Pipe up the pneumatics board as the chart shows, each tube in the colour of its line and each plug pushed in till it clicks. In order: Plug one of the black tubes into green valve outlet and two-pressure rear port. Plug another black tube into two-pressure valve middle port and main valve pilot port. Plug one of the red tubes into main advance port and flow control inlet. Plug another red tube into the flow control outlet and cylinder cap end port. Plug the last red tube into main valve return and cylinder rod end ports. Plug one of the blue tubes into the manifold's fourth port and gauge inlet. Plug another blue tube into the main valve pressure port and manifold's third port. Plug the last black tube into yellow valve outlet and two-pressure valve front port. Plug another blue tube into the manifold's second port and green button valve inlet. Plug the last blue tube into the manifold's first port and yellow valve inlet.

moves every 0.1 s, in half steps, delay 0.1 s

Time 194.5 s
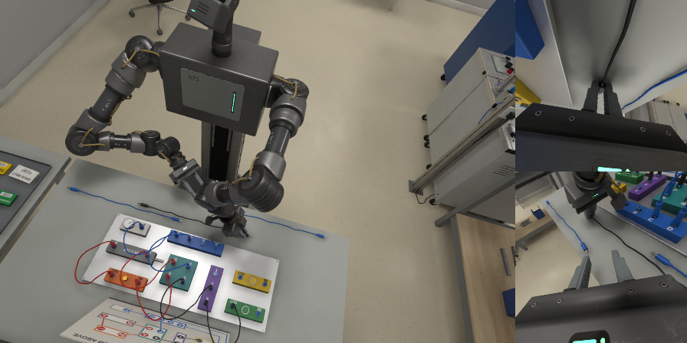C556 R485775399562550439430500429039e377739429 L531789364549586487525500597012e529682356

hold
L500494500
L500486500500500503500
L498472501502500506500
L495460503503500510500
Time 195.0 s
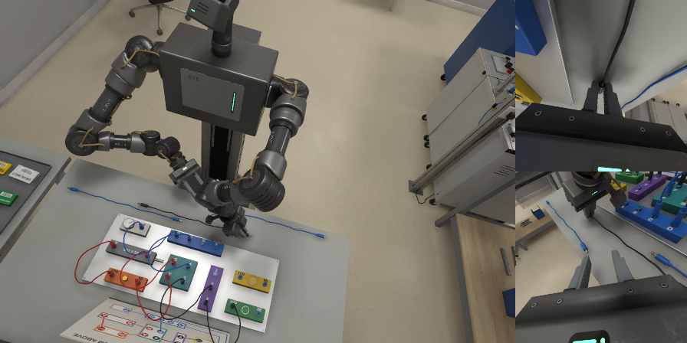C556 R485775399562550439430500429039e377739429 L531788364548587487525501597012e529680355

L488446504504500517500
L483436504505500521500
L479426505508500529500
L476418507510500535500
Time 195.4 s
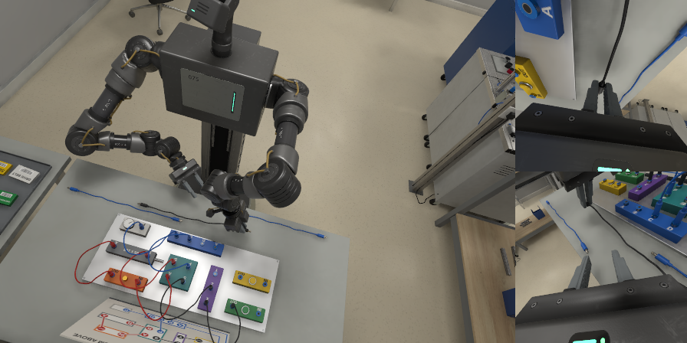C556 R485775399562550439430500429039e377739429 L528776365536593490525501597012e538669354

L473416507511500536500
L473418507510500537500e604432514
L473422507510500537500
L472424505511500539500
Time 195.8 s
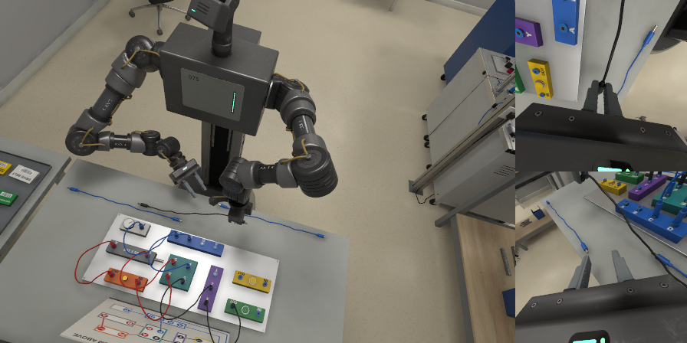C556 R485775399562550439430500429039e377739429 L522757367507600497525501597012e564651356

L475426506512500538500
L476428505512500538500
L477430506510500537500
L476430507510500537500e594494536
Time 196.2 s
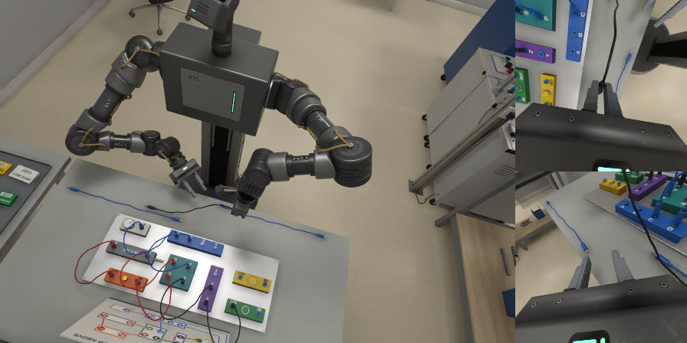C556 R485775399562550439430500429039e377739429 L517743368484599504525500597012e581647360

L476430507511500539500e588500538
L475428506511500539500e583510537
L476426505510500537500
L479422505510500537500
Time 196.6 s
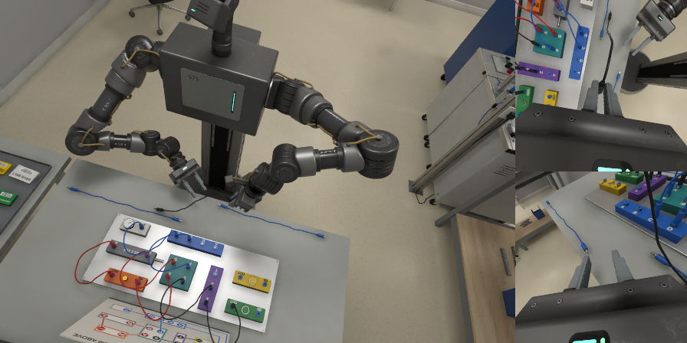C556 R485775399562550439430500429039e377739429 L511726369455589511525501597012e603648370

L482418506511500539500
L485412503511500539500
L486404505511500539500e555518539
L487398507511502536500e548512537
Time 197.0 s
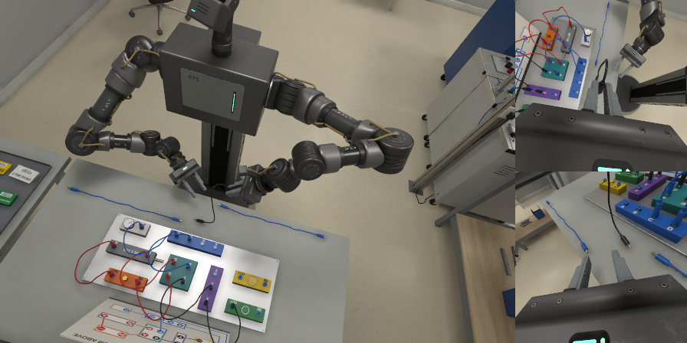C556 R485775399562550439430500429039e377739429 L509711370435575516525501597012e613652375

L490402510510504535500e538512532
L492410516509508530500
L496428525507512524500
L500452534506516518500
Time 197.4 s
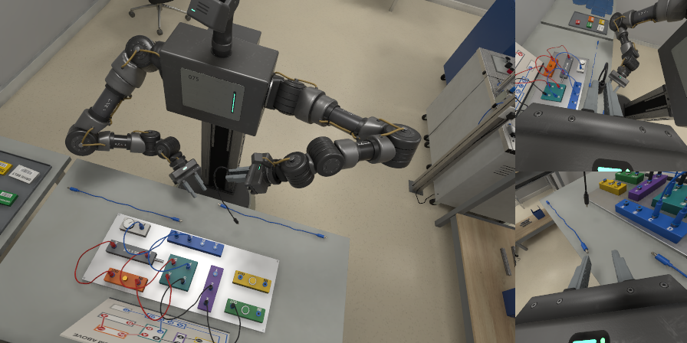C556 R485775399562550439430500429039e377739429 L507691373421557523528500596012e622654382

L501484536504518512500
L501512536502518506500
L501540529501514502500
L501556519502510499500
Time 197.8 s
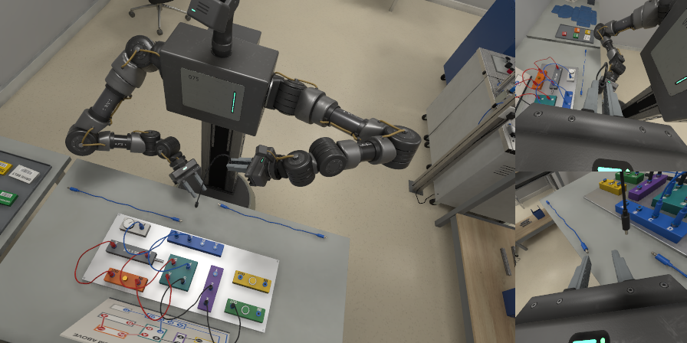C556 R485775399562550439430500429039e377739429 L507691381421551535540501591012e624658383

L501560509
L500558503
L500550500e500518493
L500538500e499508496
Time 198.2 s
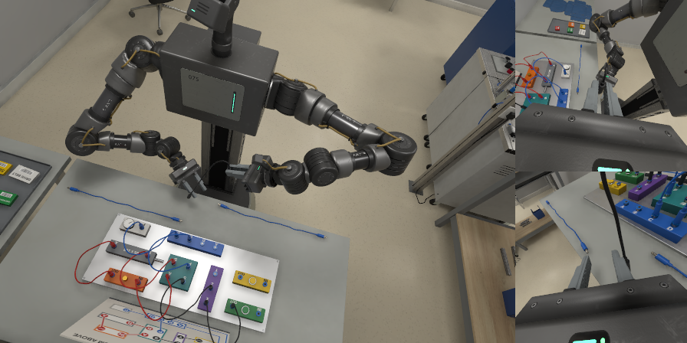C556 R485775399562550439430500429039e377739429 L507702382422551537543500590012e623662381

L500526500
L500514500
L500502500
L500492500
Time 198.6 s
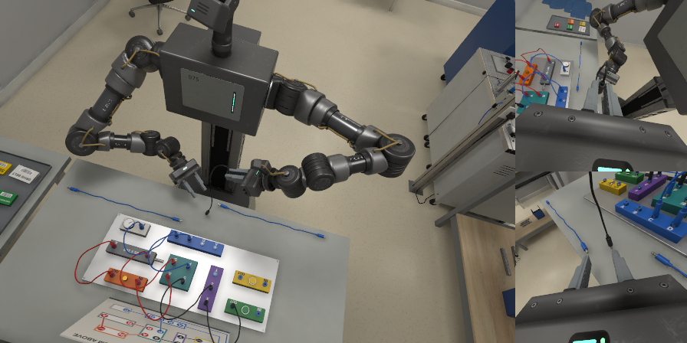C556 R485775399562550439430500429039e377739429 L507706382422551537542500591012e623663380

L500480500
L500470500
L500460500
L501458502
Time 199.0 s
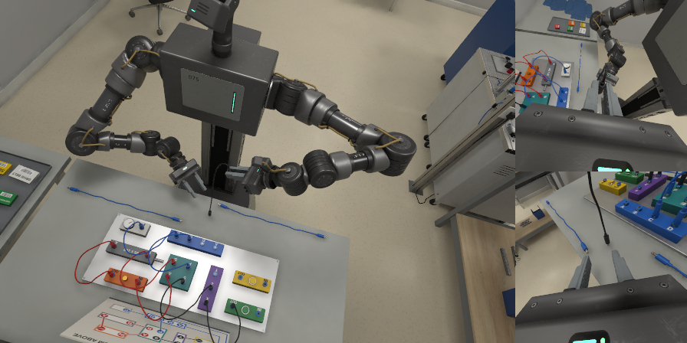C556 R485775399562550439430500429039e377739429 L507702381422551536542500591012e623662381

L501460502
L500468500
L500478500
L498486501
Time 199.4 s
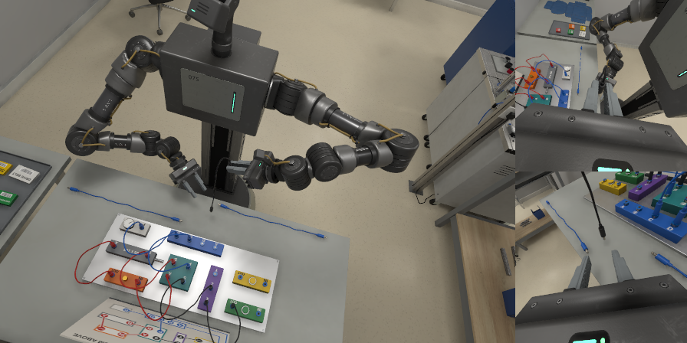C556 R485775399562550439430500429039e377739429 L507694382422551536542500591012e623659382

L498492501
hold
hold
hold
R509500489
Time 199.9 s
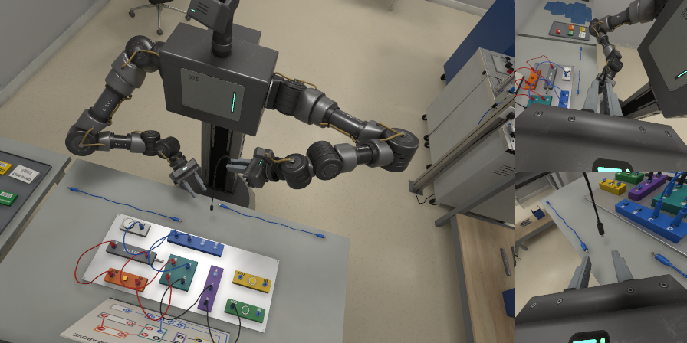C556 R485775399562550439430500429039e377739429 L507693382422551537542500591012e623659382

R519500474
R533500457
R544500449
R544500449 L502500499
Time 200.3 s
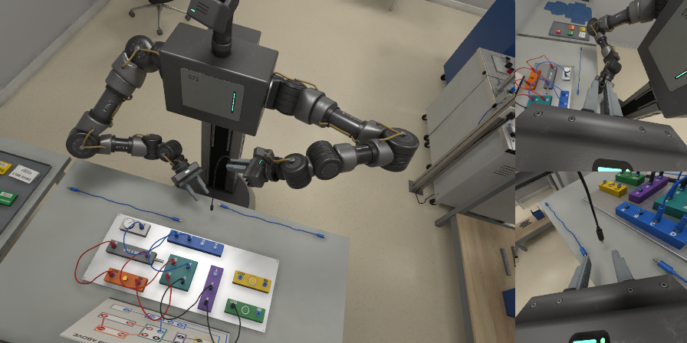C556 R488775395562550439430500429039e381737423 L507693382422551536542500591012e623659382

R539500458
R526498471
R516498484e517478473
R507500493e510484483
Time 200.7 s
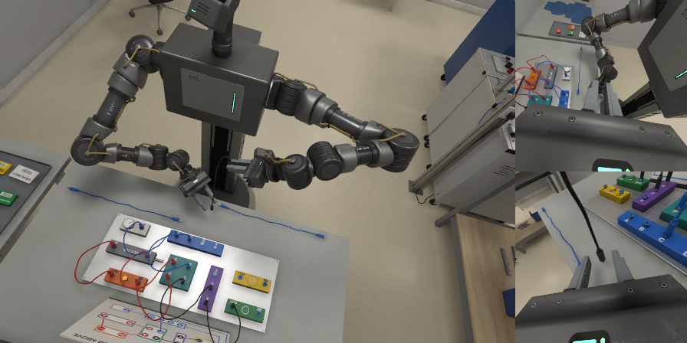C556 R496775386562550439430500429039e388732413 L507693381422551537542500591012e623659382

Re503494493
R500500500
hold
hold
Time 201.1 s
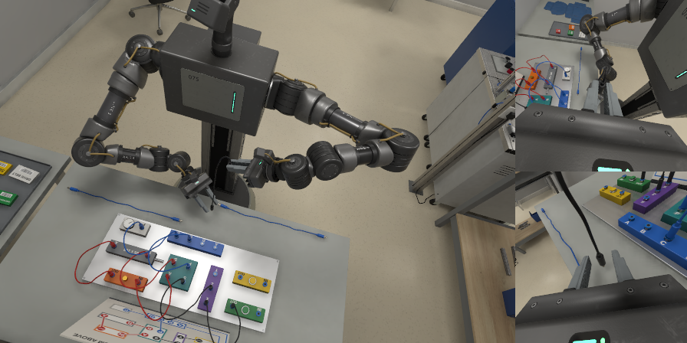C556 R497775384562550439430500429039e390730411 L507693382422551537542500591012e623659382

R500498500500500500461
hold
R500500500
hold
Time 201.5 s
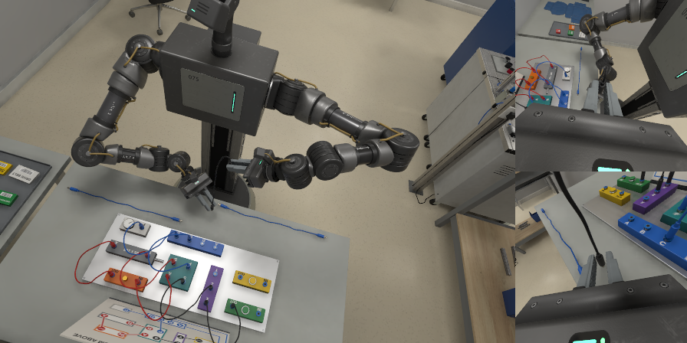C556 R497775384562550439430500429012e389730411 L507693382422551537542500591012e623659382

hold
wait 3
R505496497 L500510490500498500500
R511492492500504500500 L500524480498494501500
R523484484500508500500 L502544464500490503500
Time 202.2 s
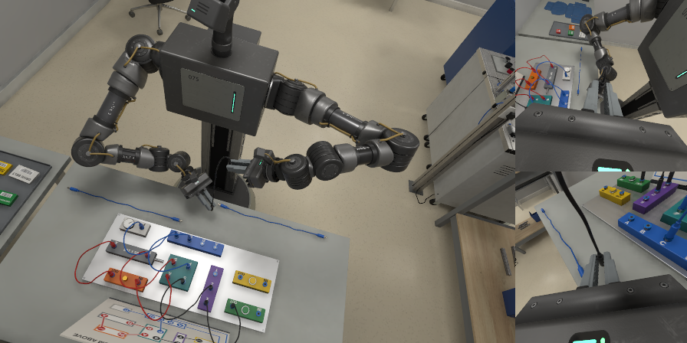C556 R497775384562550439430500429012e390730411 L507694381422551536542500591012e623659382

R533480477500512500500 L504560450501484502500e502524496
R541476471500514500500 L506572439500482500500e500526493
R544472469500516500500 L507580431500480500500e496530491
R544470469500516500500 L504584430500480500500
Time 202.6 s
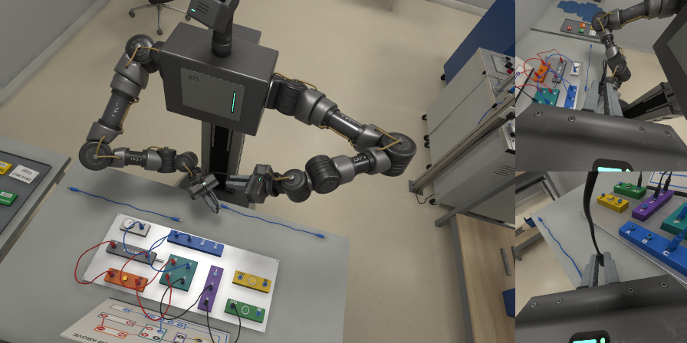C556 R505770379556550434424500435012e401731406 L508707370418550527532500595012e623665380

R541470468501516502500 L504584430500478500500
R538472463500516500500 L507582431499478498500
R532476455500518500500 L513584432499476498500
R519486440500522500500 L517580431498472501500
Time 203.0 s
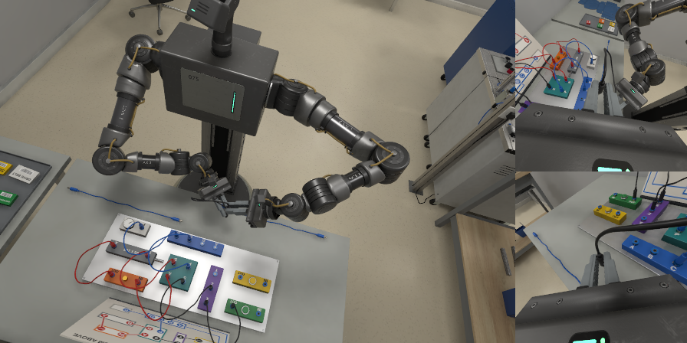C556 R512765373549550429418500443012e409732403 L509722357415550517519500598012e622671378

R502494424500524500500 L524578431498470501500
R486500409500526500500 L531574433500466500500e508532504
R474504398500528500500 L534572434500464500500
R469506394500530500500 L537568434500462500500
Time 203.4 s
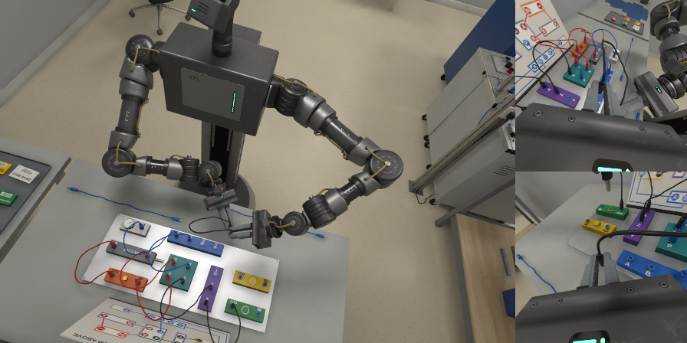C556 R513763355534551421408500460012e417736405 L515741341413550496496500600012e623681378

R469508394500530500500e533508498 L537568434498462501500
R473508397500528500500 L538568436498462501500
R474508403500526500500 L536568440501464502500
R478510422499522498500 L529560452501472502500
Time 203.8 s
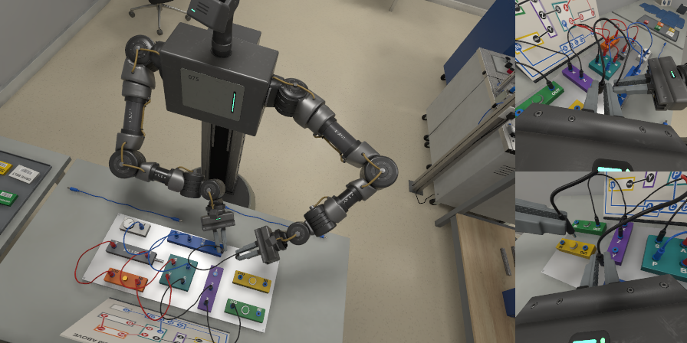C556 R507765333517551416402501480012e425737404 L522755328417549473470500595012e623689379

R484514443497516500500 L520556466500478500500
R491516467498510501500 L510548480e487524492
R495516486 L504538492498494501500e486518490
R498512497 L502526499e491512494
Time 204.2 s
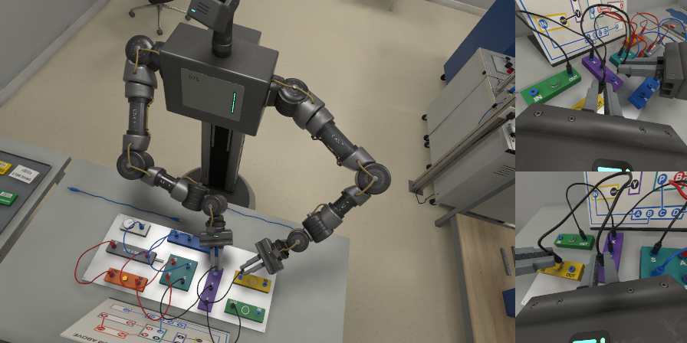C556 R504769323508551414400500490012e430735403 L526767321421549463458500591012e621695378

R497508500 L498516501e497510500
R500504503 L500508500
hold
R500500500 L500500500
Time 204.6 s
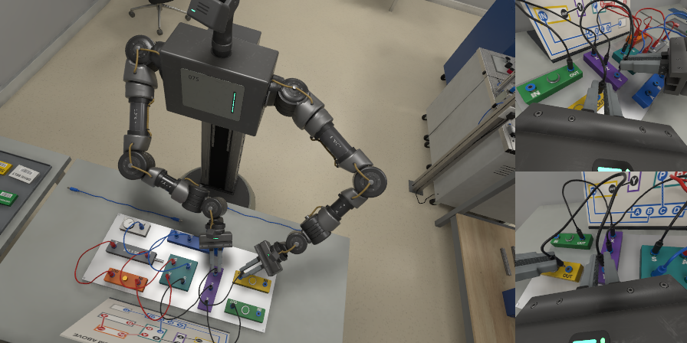C556 R504770322508551414400500490012e430736403 L526770321421549463457500590012e620696378

R500500500
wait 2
R500504500 L498504501502500499500
R500510500500500497500 L498510501
R498514501 L497514500502500499500
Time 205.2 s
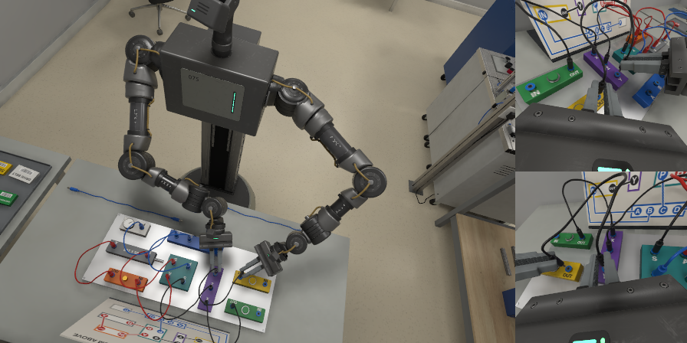C556 R504771322509551414400501490012e430736403 L526770321421549463457500590012e620697377

R498514501 L497516500502500499500
R500514500 L498514501
R500514500 L501514502
R501510502 L500512500
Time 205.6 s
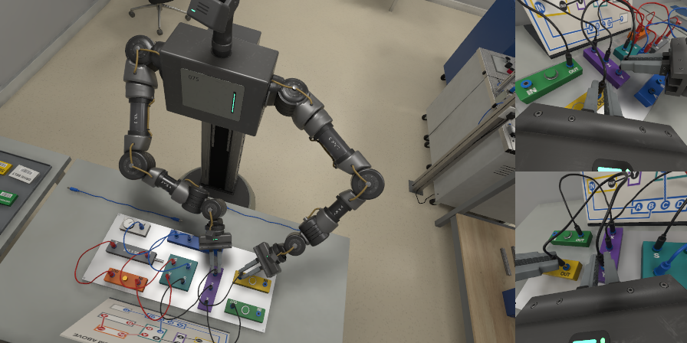C556 R504774322509551414400502490012e430737404 L526773321422550463457499590012e619698377

R501510502 L500510500
L500508500
hold
hold
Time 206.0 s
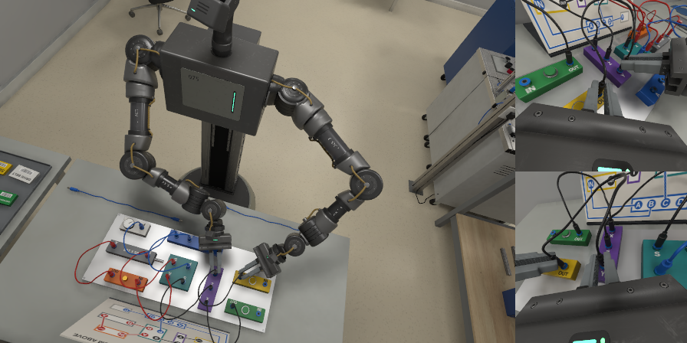C556 R504775322509550414400502491012e430737404 L526775321421550463457499590012e618699377

hold
R501508502 L500508500
R501514502 L500514500
R501520502 L500520500
R501524502 L500524500
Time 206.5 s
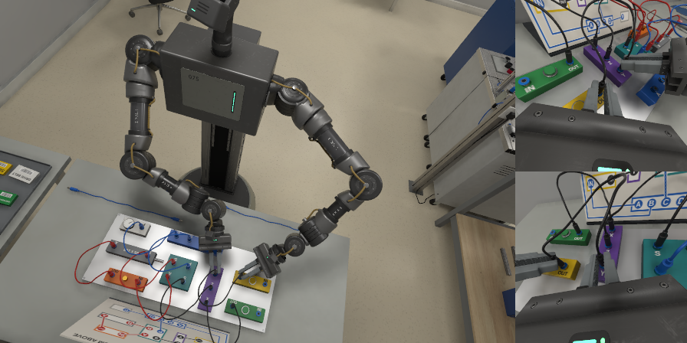C556 R504775322509550414400502491012e431737404 L526775321421549463457500590012e618700377

R503524500 L500524500
hold
R503512500 L500512500
R503506500 L500506500
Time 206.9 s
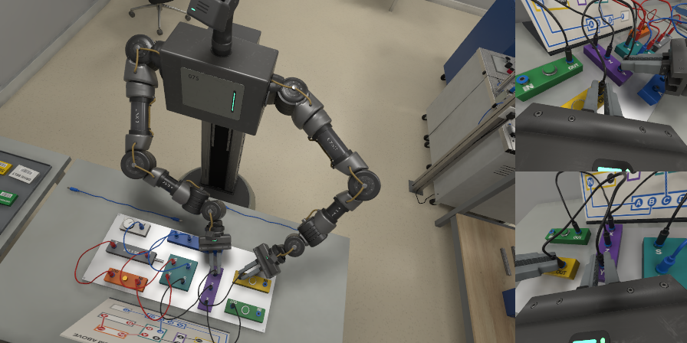C556 R504777322509549413400502491012e431737404 L526776321421548462457500590012e617701377

R501500502 L500500500
R501496502 L500496500502500496500
hold
R501494502
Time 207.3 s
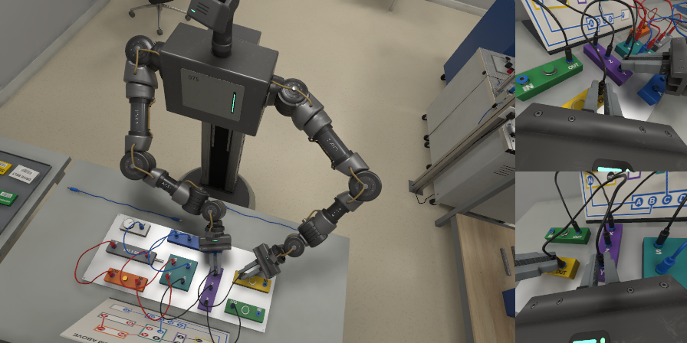C556 R504777322509551414400501491012e431737404 L526776321422550463457499590012e618700377

L501494502
hold
hold
R501494502499500498515 L501496502498500501515
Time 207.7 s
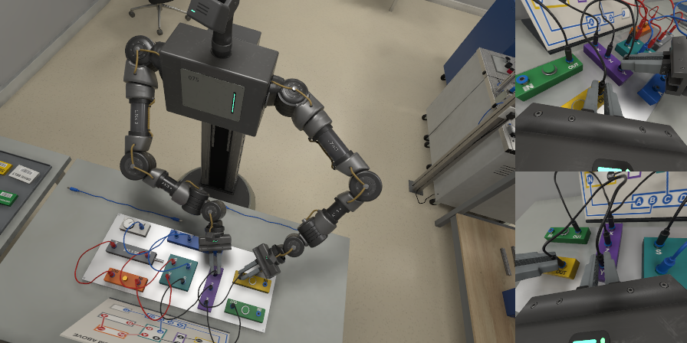C556 R504777322509551415400501491012e431737404 L526776321422551463457499590012e618700377

R501494502499500498513 L501496502498500501513
hold
R500498503498500501500
hold
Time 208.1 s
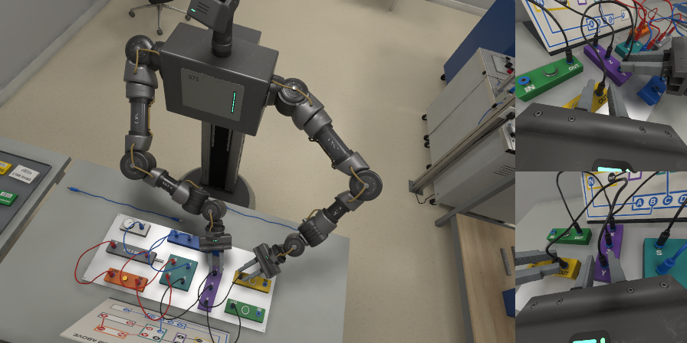C556 R504776323509551414400502490025e431737404 L526776321422550463457500590025e618699377

hold
hold
hold
hold
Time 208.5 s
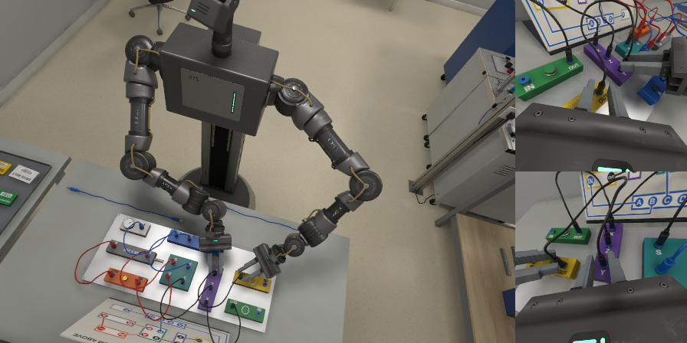C556 R504776322509551414400501491025e431737404 L526776321422550463457500590025e618700377

R499496513500500500503 L509494506500500500514
R499492526 L523490511
R501486549498494504500e474500501 L540484521
R505484573496488505494 L549478531
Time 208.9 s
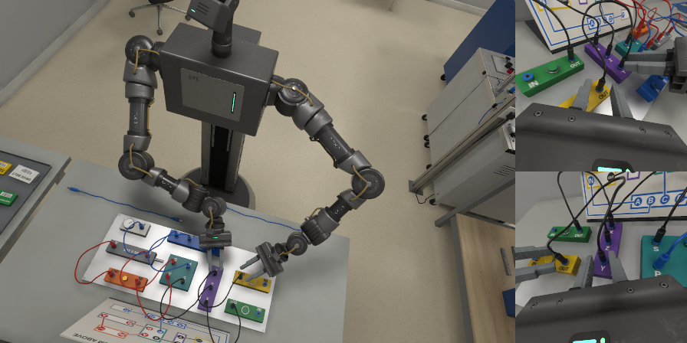C556 R504775328510550414401500489028e428737404 L530774323422550463457500590039e622698380

R513486594494480509500 L537478542
R519488605491474511500 L516482553
R518492608490468514504 L478492565
R507496603493466515500 L446502573500502500500e495508496
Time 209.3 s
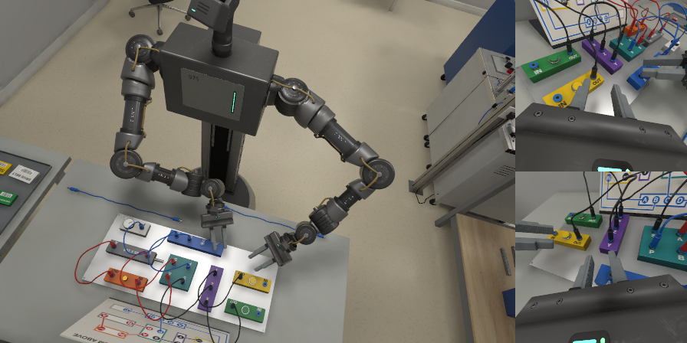C556 R507772346519547414403494475028e422732401 L535771332422550463457500590039e628695386

R482498589499468513500 L425506578e482514481
R455500574505470511500 L418506581500502500500
R424498559511472509500e380490522 L416506582
R405496549516474508500e342506551 L415504581500502500500
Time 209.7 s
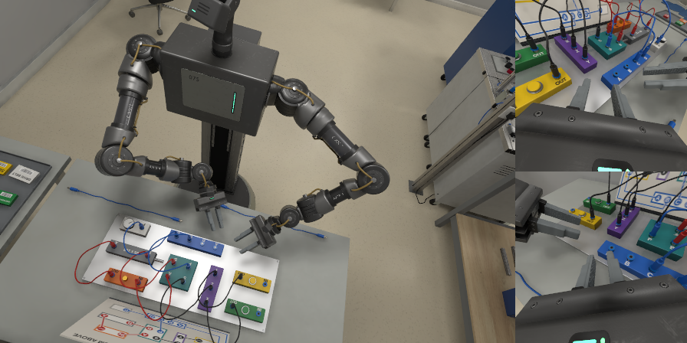C556 R502772363534550420412486454022e416719394 L520772348421550464458500591039e625698383

R395498543517474507500e337490561 L415504581
R391498541519474506500e357448548 L415506583500502500500
R390500542519474506500e375422543 L417508584
R390500542519476506500e387410544 L418508581500502500500
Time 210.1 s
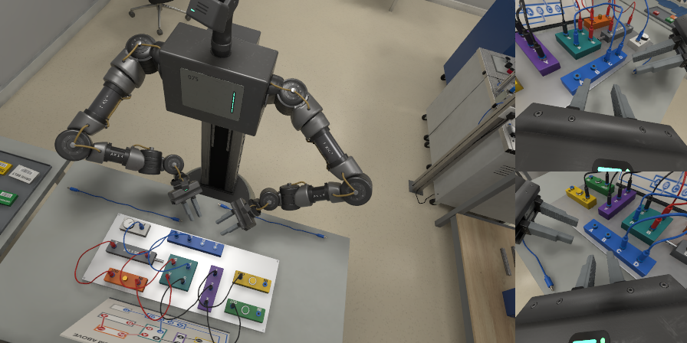C556 R480771372545560434423488438022e385715404 L502773365421550465459500591039e616709378

R390500542519474506500e398410553 L424508576
R387500542520474508500 L431506569
R387498542520476508500 L448504552
R390500542520476510500 L466502534
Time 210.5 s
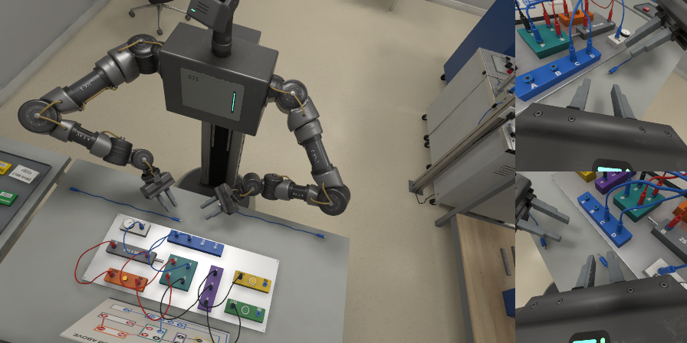C556 R455771382552571453437495423022e359694419 L486775381421551465460500591039e599728376

R394502537519478516500e440444568 L484500516
R397506532518482522500
R403508525519488526500
R407510522519490533500e494454509
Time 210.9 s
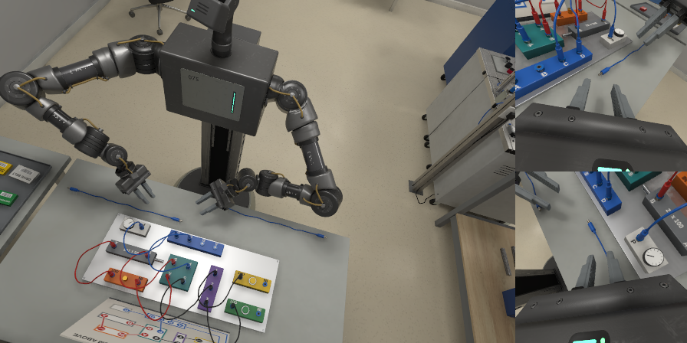C556 R434771389547583469448497415022e350683431 L484775383421551465460500591039e597731377

R409512521517490537500e497466500 L500500500500502500500
R411514520517490537500
R409514521517492537500
R408512519518492539500
